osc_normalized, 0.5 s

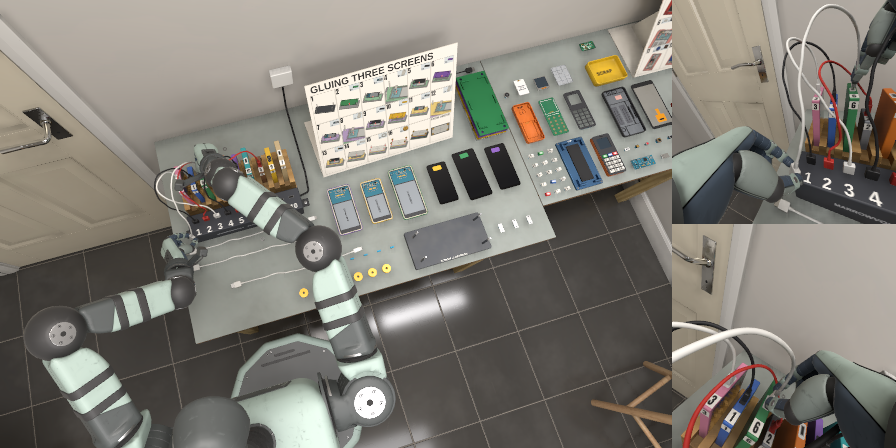R 690 26 196, 4 37 -93, 100 -6 2, 2, tips 13 28 105, 13 47 105, 5 38 53, -8 36 47. L 536 101 126, 44 -43 -79, -70 -71 0, 5, tips 13 -27 104, 14 -51 105, 5 -38 52, -8 -36 47. Base. Camera 182 -162 1253, 25 -10 -96, -28 -96 2

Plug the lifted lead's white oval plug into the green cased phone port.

[0.002, -0.001, 0.013, 0.000, 0.000, 0.000, 1.00, 0.000, 0.000, 0.000, 0.000, 0.000, 0.000, 0.000, 0.000, 0.000, 0.000, 0.000, 0.000, 0.000, 0.000, 0.000, 0.000, 0.000, 0.000, 1.00, 0.000, 0.000, 0.000, 0.000, 0.000, 0.000, 0.000, 0.000, 0.000, 0.000, 0.000, 0.000, 0.000, 0.000, 0.000]
